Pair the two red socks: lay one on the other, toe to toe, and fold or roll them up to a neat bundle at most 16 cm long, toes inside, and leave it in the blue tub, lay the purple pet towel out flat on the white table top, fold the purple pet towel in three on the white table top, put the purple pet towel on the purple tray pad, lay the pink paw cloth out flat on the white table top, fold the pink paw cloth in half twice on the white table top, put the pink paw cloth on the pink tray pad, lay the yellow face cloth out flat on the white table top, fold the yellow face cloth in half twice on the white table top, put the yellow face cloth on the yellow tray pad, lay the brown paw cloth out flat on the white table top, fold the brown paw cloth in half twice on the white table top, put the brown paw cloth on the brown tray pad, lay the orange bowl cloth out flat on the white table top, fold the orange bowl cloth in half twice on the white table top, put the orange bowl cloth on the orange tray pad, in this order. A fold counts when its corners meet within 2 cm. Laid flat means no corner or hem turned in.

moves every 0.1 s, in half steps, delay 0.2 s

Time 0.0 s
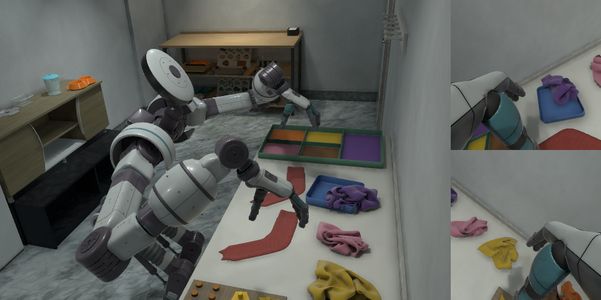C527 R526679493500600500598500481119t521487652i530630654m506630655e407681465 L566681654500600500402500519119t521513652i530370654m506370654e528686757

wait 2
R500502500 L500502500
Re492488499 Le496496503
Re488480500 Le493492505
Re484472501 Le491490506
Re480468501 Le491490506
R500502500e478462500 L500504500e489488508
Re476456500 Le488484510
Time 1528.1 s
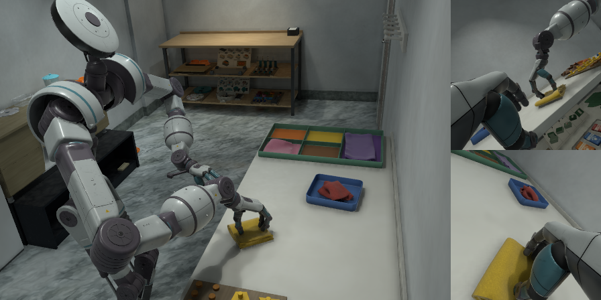C527 R507747569502600501597498525062t522517653i530599654m506599654e413680469 L473742626551571452448571549058t522481653i530403655m506403655e414668765

R477502506500534498500
R477504506498532500500
R477504506498532500500i500499500
R477504506498528500500t500498499
R475504506498526500500i500499499m499499499
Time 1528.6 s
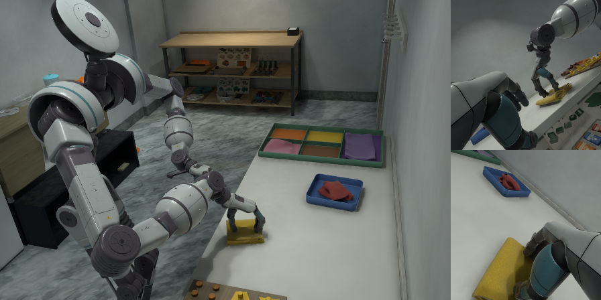C527 R502746570502600501600498494062t522517653i530600655m507599655e412688474 L473742626552571452448571549058t522481653i530403655m506403655e414668765

R475504506498522500500e501518516
R475504506498518500500t500498500m499500499
R479502506500514500500
R477504506500512502500t500499501
R477504506
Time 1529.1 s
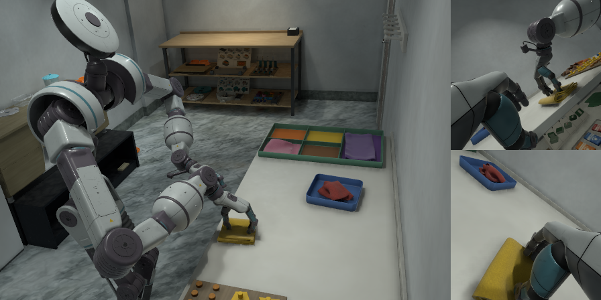C527 R496747572502600500597498476062t522517652i530599654m506598654e411692477 L473742626552571452448571549058t522481653i530403655m506403655e414668765

R477504506
R478504504498502500500
R480504503
R480504503
R480504503i500500501
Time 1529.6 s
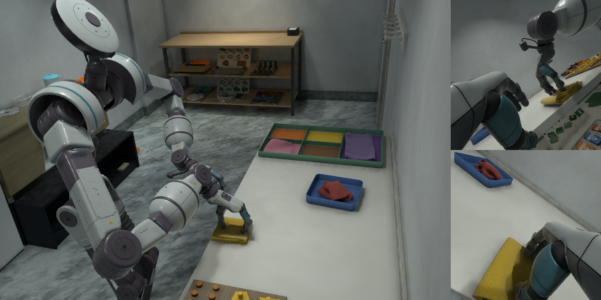C527 R491747573502600500596498471062t522517653i530599654m506599654e409694478 L473742626552571452448571549058t522481653i530403655m506403655e414668765

R482504503m500500501
R484504503t499498501e497496496
R486504502
R486502502
R486506502
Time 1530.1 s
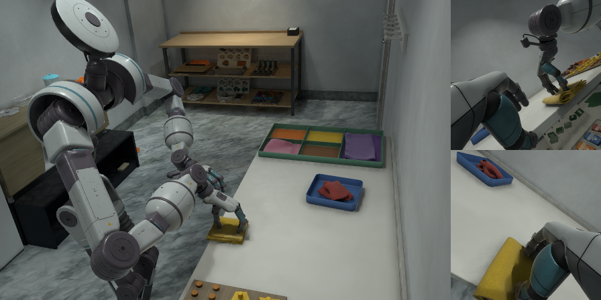C527 R486746574502600499595498470062t522517654i530600655m506599655e408694478 L473742626552571452448571549058t522481653i530403655m506403655e414668765

R490504502t500497500
Ri500499499
R496504501t500497499m500500499
Rt500498499
hold
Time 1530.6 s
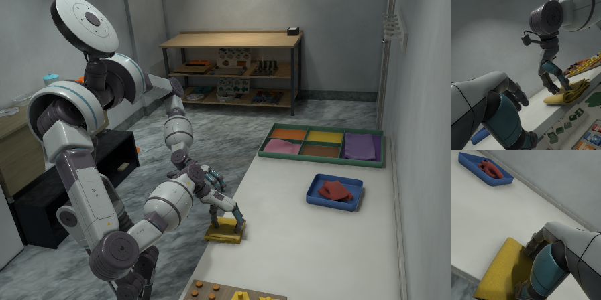C527 R484746574502600499595498470062t521517654i530599655m506599655e407695478 L473742626552571452448571549058t522481653i530403655m506403655e414668765

hold
R498492500
R496480499500498500500i501500500 Lm500499500
R491472497501494492500t501498500
R483470497499490482500t501499500i500501500m500501500 L500502498t500501500i500499500
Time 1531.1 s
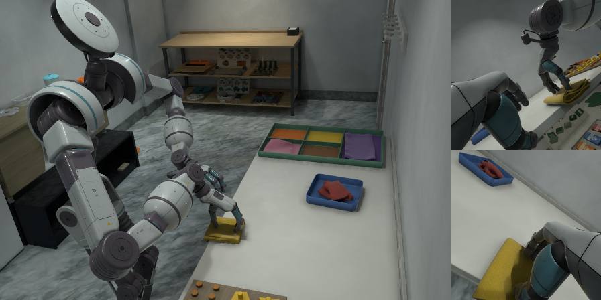C527 R484745574502600499595498470063t521516653i530599654m506599654e407695478 L473742626552571452448571549058t522481653i530403655m506403655e414668765

R473474495498486476500t500501500 L497502492m500499500
R464476492499484474500t500501500i499501500 L496502489
R459484489499484474500e446480457 L496502487t500501500
R459496489499484474500i500501500 L495504483t500501500i500499500m500499500
R463502486499484472500 L494506477
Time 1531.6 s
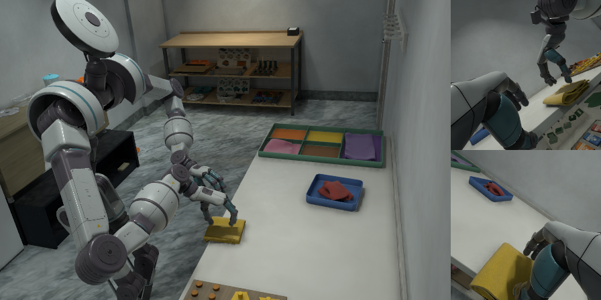C527 R478738573522598500596478482064t521515653i530600654m506600654e397691469 L472742624552571452448571549059t521482653i530402655m506402655e414670764

R465506486499484472500 L493506473t500501500i500499500m500499500
R465508484499484474500 L490508465
R463512484499484474500t500499500i500501500m500501500 L489508459t500501500i500499500m500499500
R462512482499482472500e438474468 L488510455t500501500
R463516484499482472500 L487510451t500501500i500499500m500499500
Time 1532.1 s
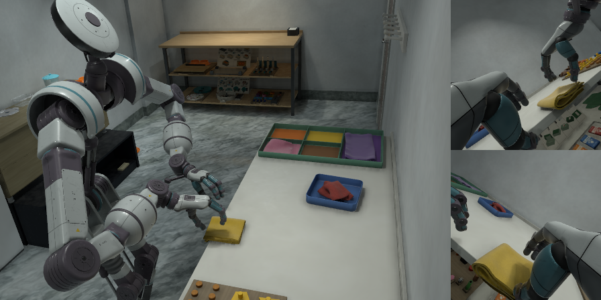C527 R469739569545589503589455496065t521515653i530600654m506600654e380686460 L470744616552571452448571549061t521483653i530401655m506401655e415678760

R463520486499484474500 L485510450t500501500i500499500
R464526490500486476500 L487508447t500502500m500499500e508544464
R464532492500486478500 L487510447i500499500m500499500
R466536492500486480500 L487510449i500499500
R473532495499488484500 L486512458m500499500
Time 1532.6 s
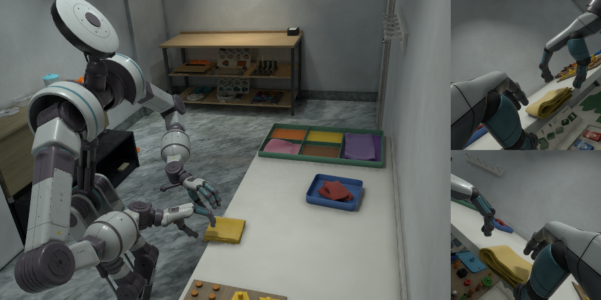C527 R460743566563577509576436509066t521515653i530601654m506601654e367682456 L467746603552571452449571548064t521485653i530400655m506400655e417690751

R481524497500492488500 L490506467
R490512500 L495502483
R496506501500498498500 L497502494
hold
hold
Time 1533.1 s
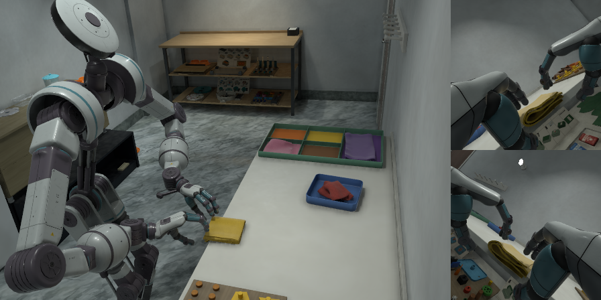C527 R456748566569571513569429514066t521515653i530601654m506601654e363682455 L465748596552571452448571549066t521485653i530400655m506399655e416696746

R509504505 L505504491e511504492
R518508509 L509508482t500501500i500499500
R522512510 L512510478
R522512510e520512511 L513510480
R520510511 L511510480
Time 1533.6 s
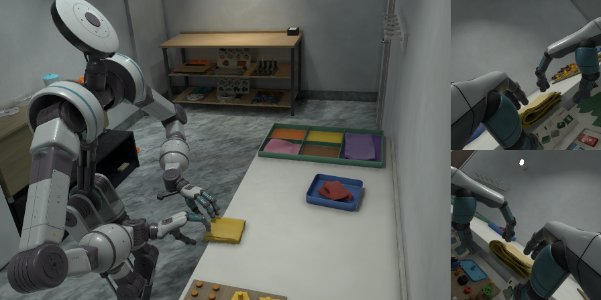C527 R459750567569571514569429514066t521515653i530601654m506601654e365684457 L466750593551571452448571549066t521485653i530399655m506399655e418698743

R520510511t500499500i500501500m500501500 L510510478i500499500m500499500
R520512511 L511512480
R522510508 L513510480
R525508502 L520510484
R528508495 L527508489
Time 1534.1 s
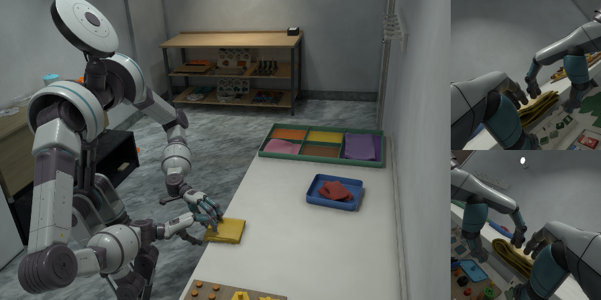C527 R465752570569571513569429514067t521514653i530602654m506602654e369688460 L469752587552571452449571549067t521486653i530398655m506398655e420703738

R529504493 L527504493
R525498494 L523500494e517500491
R517492495 L515494495
R508490497t500501500i500499500m500499500 L508488497t500499500
R500486498 L502486500i500501500m500501500
